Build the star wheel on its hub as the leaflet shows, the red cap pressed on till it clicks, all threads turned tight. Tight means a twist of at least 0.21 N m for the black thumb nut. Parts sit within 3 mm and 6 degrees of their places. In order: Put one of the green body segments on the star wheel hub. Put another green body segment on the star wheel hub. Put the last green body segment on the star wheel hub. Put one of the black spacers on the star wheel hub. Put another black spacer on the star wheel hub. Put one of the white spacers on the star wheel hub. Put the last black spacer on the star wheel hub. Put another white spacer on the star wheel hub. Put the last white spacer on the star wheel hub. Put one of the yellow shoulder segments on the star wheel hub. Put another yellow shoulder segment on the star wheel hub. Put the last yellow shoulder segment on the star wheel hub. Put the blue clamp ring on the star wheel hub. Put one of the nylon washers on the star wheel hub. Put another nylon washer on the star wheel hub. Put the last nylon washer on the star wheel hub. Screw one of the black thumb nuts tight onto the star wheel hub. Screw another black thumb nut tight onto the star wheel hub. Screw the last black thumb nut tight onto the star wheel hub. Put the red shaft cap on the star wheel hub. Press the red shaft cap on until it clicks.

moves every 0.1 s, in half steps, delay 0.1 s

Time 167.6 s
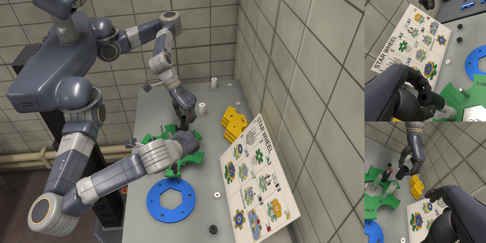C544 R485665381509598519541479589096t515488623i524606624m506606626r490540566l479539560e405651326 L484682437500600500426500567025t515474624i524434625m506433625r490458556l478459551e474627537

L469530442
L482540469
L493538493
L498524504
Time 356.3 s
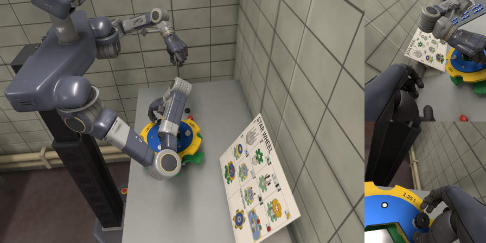C544 R457702460499600500414499551044t515517624i524576626m506576625r490541566l479539559e468676379 L479666510511598482450521584022t516479606i517427608m506456574r490460566l478461560e398647576

R499500498t500505500i500494500m500495500
Rt500504500i500494500m500495500
Rt500504500i500494500m500495500
R499498498t500504500i500494500m500495500
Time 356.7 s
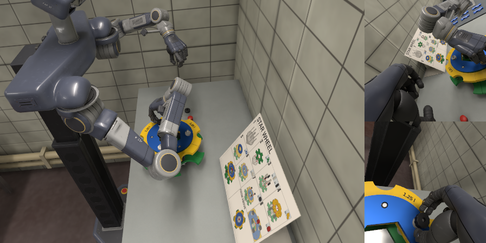C544 R457702460499600500414499551032t515522625i524569626m506570625r490541566l479539559e468676379 L479666510511598482450521584022t516479606i517427608m506456574r490460566l478461560e398647576

Rt500505500i500494500m500495500
Rt500505500m500495500
Rt499500500i499499499m500495500
Rm500497500
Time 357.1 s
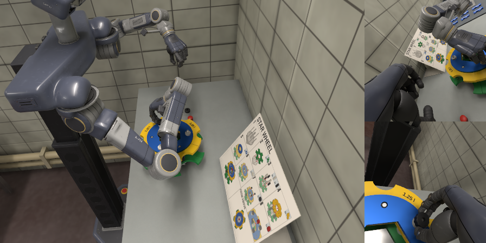C544 R457702460499600500414499551024t515525625i525564626m506564626r490541566l479539559e468676379 L479666510511598482450521584022t516479606i517427608m506456574r490460566l478461560e398647576

Rt501517495i498489497m500494497r500500499l500500499
Rt503532489i498482495m499488494r500500497l500500498
Rt503532489m499487494l501500497
Ri497483494r500500497
Rt504531488i496482493m500487494r499500497l501501497
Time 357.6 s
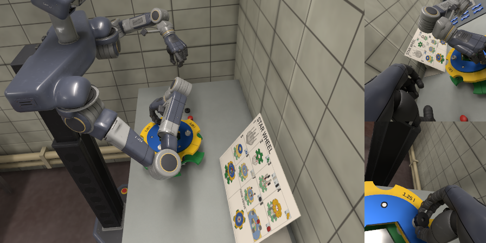C544 R457702460499600500414499551020t515528624i525563626m506561625r491541564l479539557e468676379 L479666510511598482450521584022t516479606i517427608m506456574r490460566l478461560e398647576

Rt504535485i496480492m500486493
Rr500500497l500500498
Rl500500498
Rr500501497l500500498
Rt505538483i496478491m499484492l500501498
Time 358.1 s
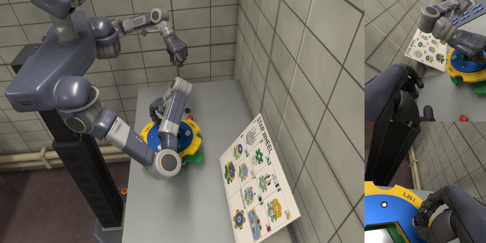C544 R457702460499600500414499551020t515528624i524563626m506561625r490541560l479539554e468676379 L479666510511598482450521584022t516479606i517427608m506456574r490460566l478461560e398647576

Rt506539481i496477490m499483491r500501498
Rr500501498l500501499
R496500498500506500500l500501499e500496493
R496500498499542498500
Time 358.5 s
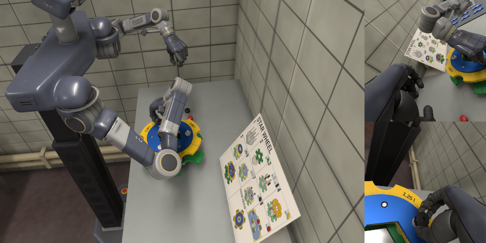C544 R457702460499600500414499551019t515528624i525563626m505561624r490542557l478541552e468676379 L479666510511598482450521584022t516479606i517427608m506456574r490460566l478461560e398647576

R498500497499580498500
R498500497500598500500
R500498500500596500500
R501498502500562500500t516539482i495481492m500480490r499501499l500501500
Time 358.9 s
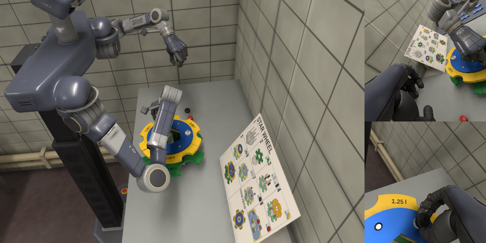C544 R457703459498600500456500590017t505529623i526559625m505563625r490542556l478541551e459682371 L478666510511598482450521584022t516479606i517427608m506456574r490460566l478461560e398647576

Rt520538482e490502492
hold
Rt522538482i493481492
R497496499499506498500
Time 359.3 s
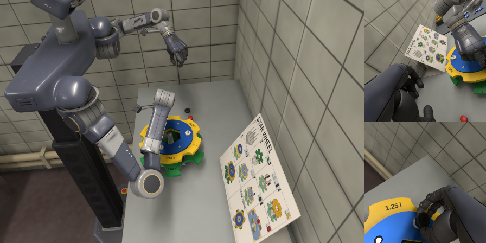C544 R457703460498600500473499596015t505531622i527559625m504561624r489543556l478542551e454685368 L479666510511598482450521584022t516479606i517427608m506456574r490460566l478461560e398646576

R499498498499532498500t522538481i494479490m501482491
R499498498499554498500
R497496499499542498500t522539481i494477490m500483492
R492496498500516500500t522538481i488477489m498483491
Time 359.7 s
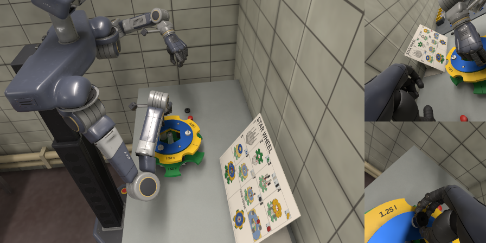C544 R458703460499600500498500600013t507531623i532558625m508560624r489543556l478542551e450688367 L479666510511598482450521584022t516479606i517427608m506456574r490460566l478461560e398646576

hold
Ri487475487
Ri490474487
Lt501502504i500497505m500500504
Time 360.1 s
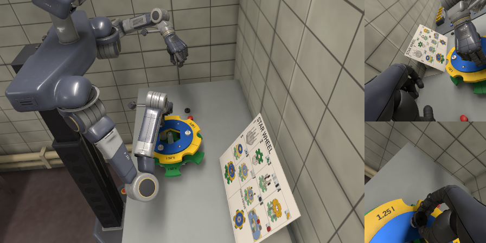C544 R459703460499600500502500600015t509531623i526562626m510559624r489543556l478542551e448689367 L479666510511598482450521584022t516479606i517427608m506456574r490460566l478461560e398647576

Lt501510513i501487514m499495522
Lt501522517i501475516m498472544
Lt500529512i504472509m498449544
Lt500523504i505485503m499446526
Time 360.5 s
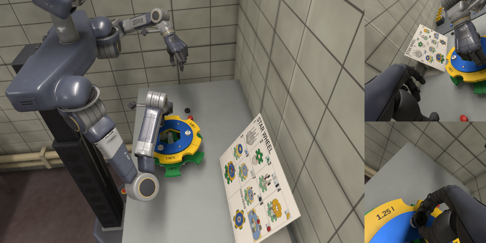C544 R459703460499600500502500600015t510530623i526562626m510559624r489543556l478542551e449689367 L479666510511598482450521584055t517494623i517406625m504442610r490460566l478461560e398647576

Lt498512499i506494499m503463506
Lt498504499i504498500m502483500
hold
Rt515530488i494479491m496487493 L496502498t499496501i500506501m501505500
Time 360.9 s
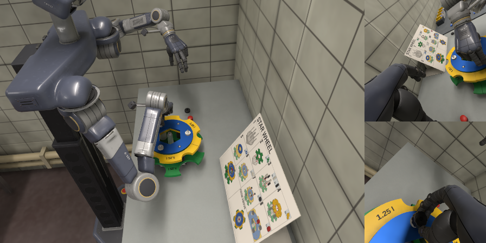C544 R459703460499600500502500600015t510530623i526562626m510559624r489543556l478542551e448689367 L479666510511598482450521584096t516512623i524395624m506394625r490460566l478461560e398647576

R486498497498488501500t506511498i497493498m498496499 L497520499504504502500t499489501i500516501m500512500
R486498497498480501500t500499500i500501500m501501500 L501544504507508503500t500489501m500511500
R488498496500480500500t501499500i501502500m501502500 L505568508508510504500t500488500i500511500m500512500e511522498
R489498495501482502500t501498499i501503499m501503499 L508586509508510504500t500489500i500512500m500512500e511526495
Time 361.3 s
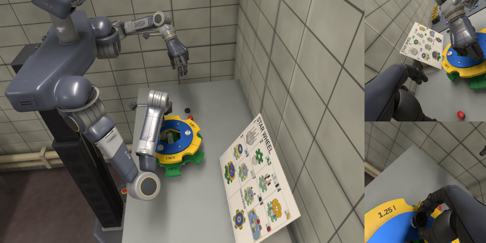C544 R458702460499600500494500600019t508528624i526564626m509560624r489543556l478542551e450688368 L479673512509598485453518587078t515501625i524410625m506405625r490460566l478461560e399648576

R491496497t501497499i501503499m501503499 L507596510509510503500t500488500i500511500m500512500e512532492
R491492497t504490500i500511499m500512500r500498504l501498503 L507600510509510503500t500489500i500504500m500510500e512532492
R491474494t507481501i498517500m500522501r500499504l501497504 L508600512508508502500t500496500i500503500m500505500
R494456487500502500500t506481501i498517500m497525500r500498507l500499503 L509600513508508502500t500497500m500503500
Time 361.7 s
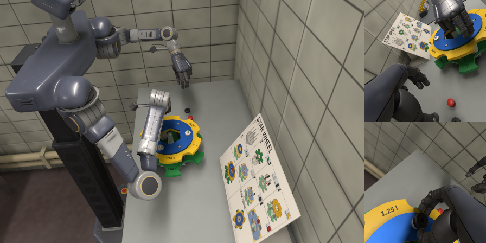C544 R457701460499600500488500599035t511521623i526572625m510570624r490542558l478541552e451687368 L481695514504599490459511591052t515487625i524420626m506420626r490460566l478461560e401655574

R493450457503508501500t503489501i498510500m497513501l500500502 L509602513509510503500t500499500e518532488
R488456424504512499500t501497500m497503500r500500504l500500502 L510600512509510503500t500494499i500504499m500504499r500500498l501500498e522526490
R483462401504516499500t500501500r500500502 L508588509508510502500t500499500i500501500m500501500r500500499l501500500e522524490
R480466393506516501500m499498500r500500502l501500502 L503576505508510502500i500499500r500500501
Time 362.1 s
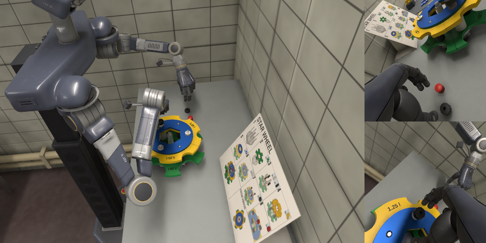C544 R456691449499600503495497600065t515507624i524585625m507587625r490541564l478540556e449685362 L484717518501600496466504594045t515484624i524424625m506423625r490460565l479461559e404663571

R485468393506516501500e395508447 L499560503507506500500r500500501l500500501
R491470396504514499500r500500502l501500502e398504457 L498542501504502499500
R504468397504514499500e411496463 L500520500
R517468398504516499500e424474454 L500506500
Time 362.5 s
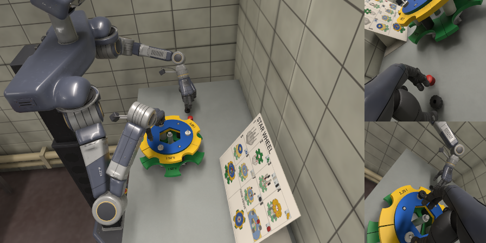C544 R454684426500600508508492599063t515508624i524585625m506586625r490540566l479540558e426688351 L484729519500600500470500595048t515485625i524422625m506422625r490460566l479461560e407667569

R529466399504516499500l500499501e441464455
R539466403506516501500e464468466
R550466409506516501500
R559468415504516499500
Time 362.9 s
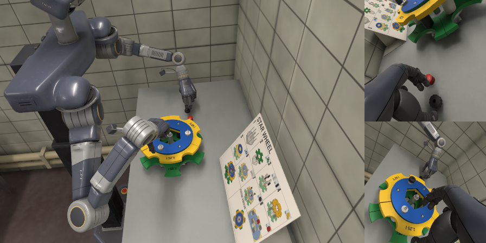C544 R461676405502599512520487597063t515508624i524585625m506586625r490540566l478539559e413682343 L484730519501600500470500595048t515485625i524422625m506422625r490460566l479461560e407667569

R565468421505516497500
R567468427505516497500
R563472435503516498500e519466478
R556476444503516498500e516470480
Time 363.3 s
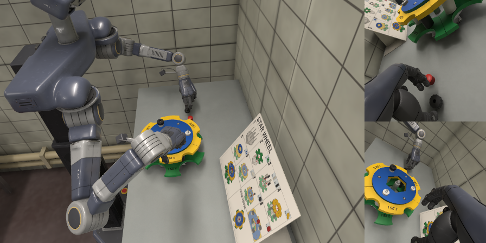C544 R476669388505599516532483593063t515508624i524585625m506586625r490540566l478539559e415677338 L484730519501600500470500595048t515485625i524422625m506422625r490460566l479461560e407667569

R544482457505516497500
R531486470505516497500
R515492483
hold
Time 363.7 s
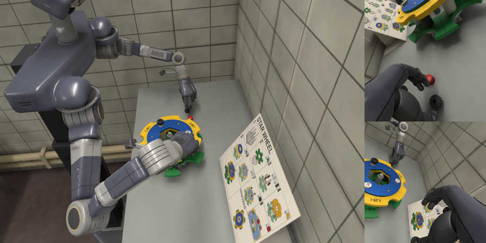C544 R485666380508598519542479588063t515508624i524585625m506586625r490540566l478539559e418672336 L484730519501600500470500595048t515485625i524422625m506422625r490460566l479461560e407667569

hold
hold
hold
hold
R498498504 L499498498
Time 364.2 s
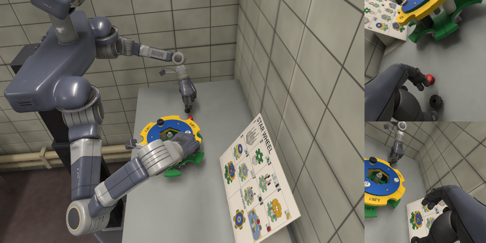C544 R486666380509598519542479588063t515508624i524585625m506586625r490540566l478539559e418672335 L484730519501600500470500595048t515485625i524422625m506422625r490460566l479461560e407667569

hold
hold
hold
L500516500t500494500i500505500m500505500
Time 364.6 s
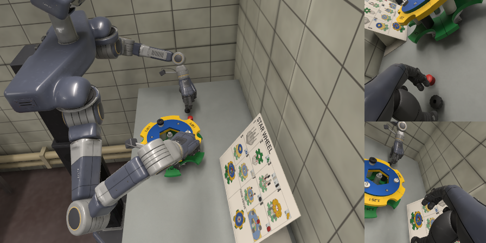C544 R486666380509598519542479588063t515508624i524585625m506586625r490540566l478539559e418672335 L484729519501600500470500595048t515485625i524422625m506422625r490460566l479461560e408667569

L504530499501502502500
L504536499i500505500m500505500
L502532499t500495500i500505500m500505500
L497526499t500495500i500505500m500505500
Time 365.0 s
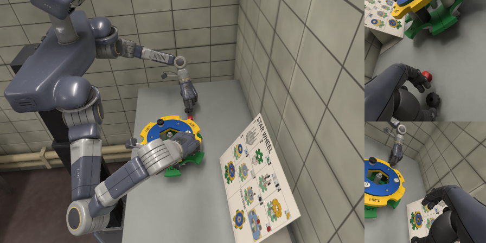C544 R486666380509598519542479588063t515508624i524585625m506586625r490540566l478539559e418672335 L485736519500600500470499596037t515480625i524427625m506428625r490460566l479461560e409670568

L497520499i500505500m500505500
L498512501t500495500i500505500m500505500
Lt500495500i500505500m500505500
Lt500495500i500505500m500505500
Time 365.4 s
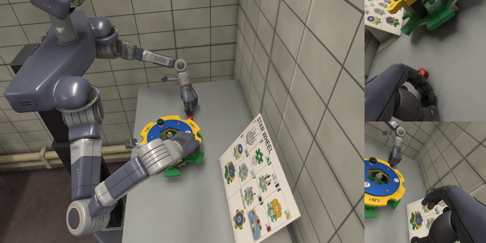C544 R486666380509598519542479588063t515508624i524585625m506586625r490540566l478539559e418672335 L485740519500600500470500596025t515474625i524434625m506434626r490460566l479461560e409672566

Lt500498500i500501500m500501500
Lt501490497i499504499m500504498r500500498l500500499
Lt501481494i499507497m500507496r500500497l501500497
Lt502477492i498510496m500510495r500500497
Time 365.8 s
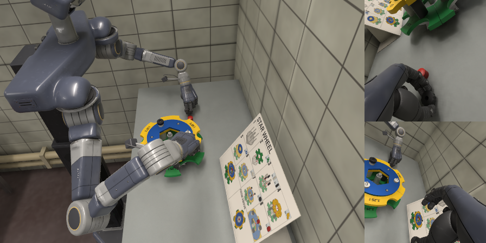C544 R486666380509598519542479588063t515508624i524585625m506586625r490540566l478539559e418672335 L485740519500600500470499596023t515473625i524435626m506435626r490460565l479461559e409672566

L497498499t502479493r500500497l501499497
L497494499i498512497m499511496r500500497l501499497
L498490501r500500497
L498478501r500500497l500500498e503486508
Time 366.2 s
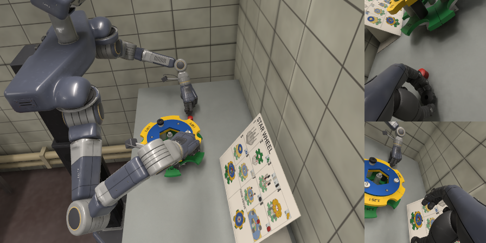C544 R486666380509598519542479588063t515508624i524585625m506586625r490540566l478539559e418672335 L485739519500600501470499596021t515471624i523435625m506436625r490460561l479460555e409672566

L499464498e503480512
L498440489500502500500t502479493m500510496r500499497l500500498e507474514
L497418478498506501500e514468517
L499412458500506500500e524466515
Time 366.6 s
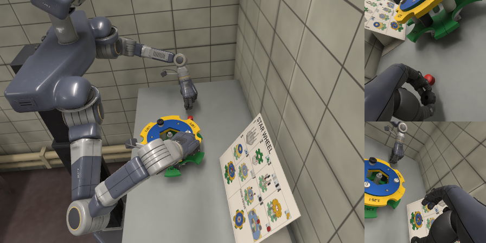C544 R486666380509598519542479589063t515508624i524585625m506586625r490540566l478539559e418672335 L485729517500600500471500596021t515471624i523435625m505436625r490460558l479460553e410668569

L500416438500506500500r500499499l500499499e537468512
L500426421500506500500e551472505
L501438411500508500500e561480498
L502448405499508498500r499499499l500499499e571482492
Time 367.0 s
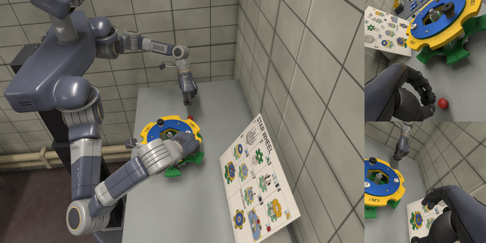C544 R486666380509598519542479589063t515508624i524585625m506586625r490540566l478539559e418672335 L486712503500600501476499597021t515471624i523435625m505436625r490459557l478459552e417661571

L500454402497506499500e575480487
L499460400498506501500
L501462399500506500500
L500462397499506498500
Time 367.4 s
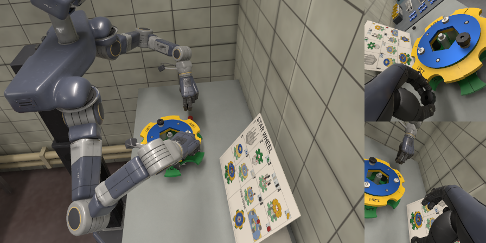C544 R486666380509598519542479589063t515508624i524585625m506586625r490540566l478539559e418672335 L486702481499600501482499598021t515471624i523435625m505436625r490458556l478458551e434656568

L500462397499506498500e589480449
L501462399499506498500e587472443
L500464402499506498500e581474434
L500470409499506498500e570480432
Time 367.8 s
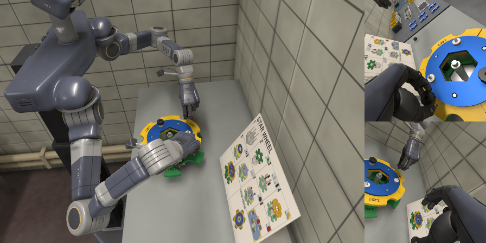C544 R486666380509598519542479589063t515508624i524585625m506586625r490540566l478539559e418672335 L487694458500600501486500599021t515471624i523435625m505436625r490458556l478458551e454651557

L499482422498506501500e556484437
L497506452498504501500e530502459
L498524482499502498500e506518484
L497520499e498514497
